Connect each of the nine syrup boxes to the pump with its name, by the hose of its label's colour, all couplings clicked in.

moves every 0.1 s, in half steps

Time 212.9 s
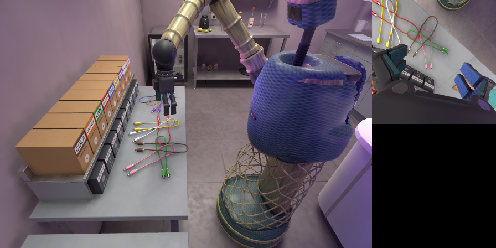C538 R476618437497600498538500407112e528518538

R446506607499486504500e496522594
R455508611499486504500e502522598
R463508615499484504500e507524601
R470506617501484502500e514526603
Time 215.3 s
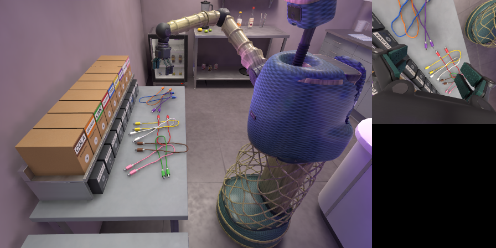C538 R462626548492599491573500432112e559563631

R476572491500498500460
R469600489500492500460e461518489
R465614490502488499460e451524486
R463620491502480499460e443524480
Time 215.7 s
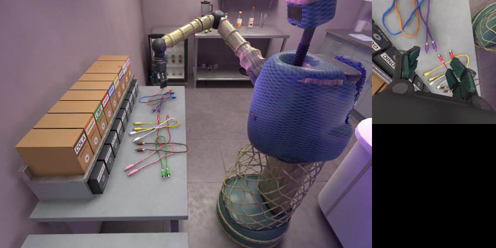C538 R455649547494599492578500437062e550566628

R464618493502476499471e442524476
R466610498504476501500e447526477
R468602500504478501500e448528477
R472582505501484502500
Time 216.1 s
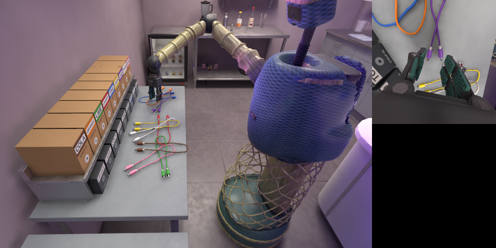C538 R447673547497600493588500452044e538571622

R478562509
R488532508501498502500
hold
hold
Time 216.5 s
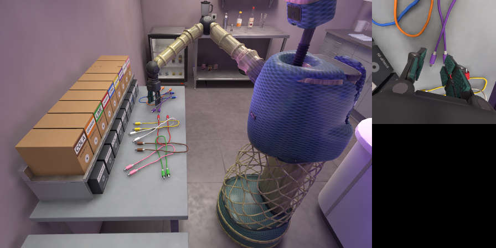C538 R445679548496600493589500454044e534574620

hold
hold
hold
R499518503498500501480
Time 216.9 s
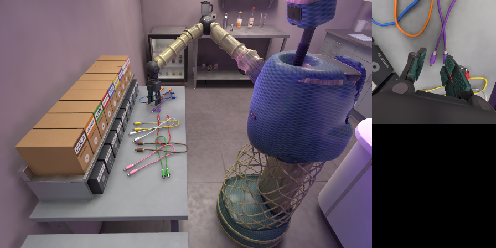C538 R445680548496600493589501454044e534574620

R499536504494500502500
R500548506494498502500e497530511
R499548504495498504500e497530509
R502540499
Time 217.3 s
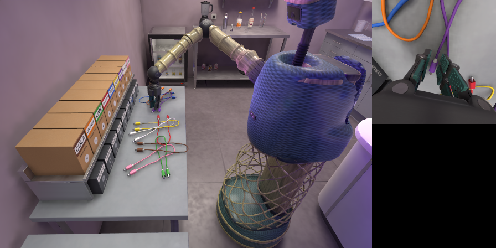C538 R445690549494599489589500454024e533579622

R503524497
R501512497500500500500
R500506500500500500476
hold
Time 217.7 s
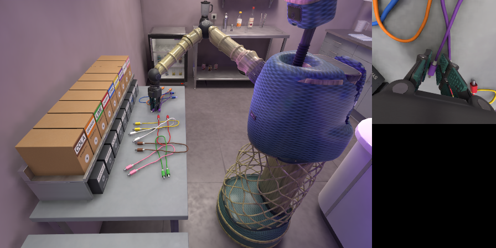C538 R445692549494599489589500454015e532580622

R502502499
R501502497
hold
hold
R512470490500502500500
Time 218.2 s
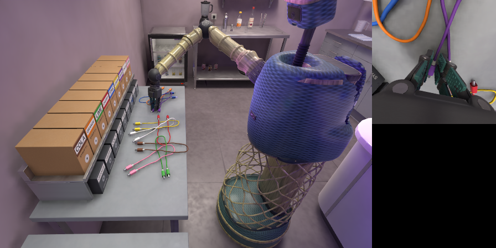C538 R445692549494599489589500454015e532580622

R524436484500506500500e527480512
R530406488500516500500e540472519
R526394502499524498500e547470521
R508394531499528498500e552476525
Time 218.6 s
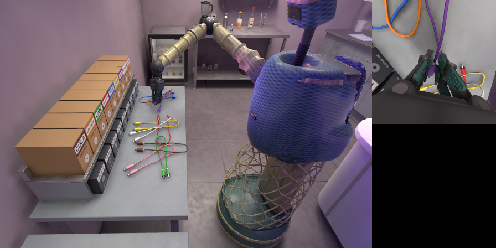C538 R450674547492599490583501445015e541574626

R492402559499532498500e553488529
R482412577499534498500e546494525
R477418585502534499500e541498523
R472426591502536499500
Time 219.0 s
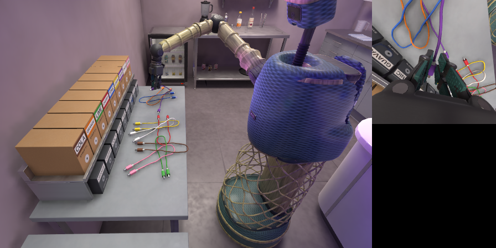C538 R447655563490599491567500426015e552573632

R470432596502536499500
R466446603500536500500
R464466606500536500500e513506508
R461504603502536499500e500516506
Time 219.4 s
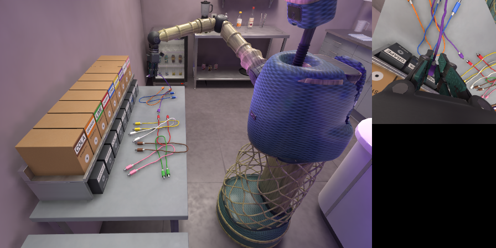C538 R440643585488599493545499411015e558574635

R461542594502536499500e490518503
R465576574503536501500e483518499
R469596556503534501500e475520495
R469602541503530501500e467518489
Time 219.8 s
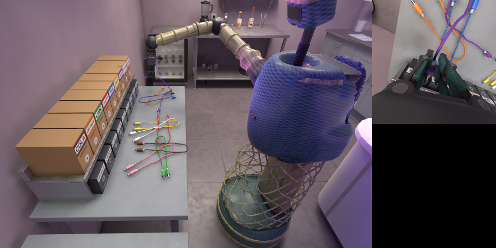C538 R432658602488599497520499402015e554578635

R466598532503528501500e460520486
R463586516501522502500e453514479
R463570501501514502500e452508473
R467550494
